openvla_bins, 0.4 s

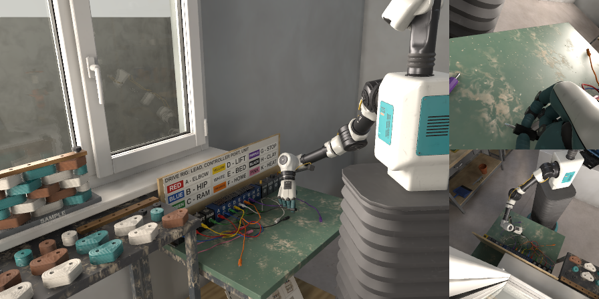R 300 272 1604, 16 94 30, -27 33 -90, 1, tips 18 35 105, 19 57 108, 6 45 63, -10 43 56, -22 42 51. Base. Camera 783, -4 -95 -30

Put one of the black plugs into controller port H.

118 119 132 149 39 136 0 128 129 127 128 128 128 128 128 128 128 128 128 128 128 128 128 128 128
